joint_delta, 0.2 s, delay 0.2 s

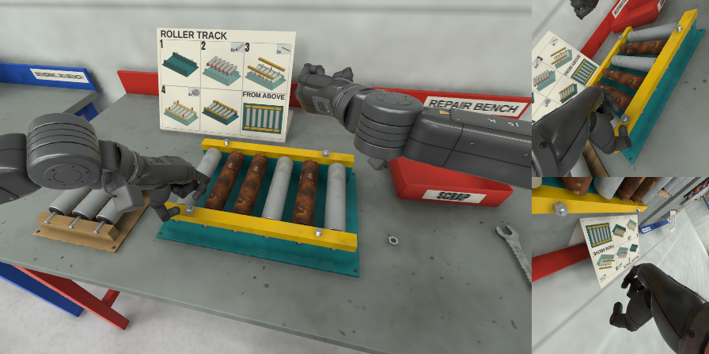R joints 106 28 -93 101 13 -42 -28, 667 7 246, 99 -5 14, 10 92 -37, 17, tips 17 25 106, 17 70 107, 6 43 74, -10 40 66, -21 39 60. L joints 112 78 -97 132 80 -58 27, 422 241 80, 0 0 -100, -86 52 0, 17, tips 17 -25 106, 17 -70 107, 6 -44 74, -10 -40 66, -21 -39 60. Torso joints 182. Base. Camera 161 19 458, 69 16 -71, 20 -98 -3

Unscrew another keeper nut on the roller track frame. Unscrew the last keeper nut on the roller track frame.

R506489557469764356717501t500500500i500500501m499500500r500500500l501500500 L502500501500502498500501t500500500i500500500m500500499r500500500l500499499 T499
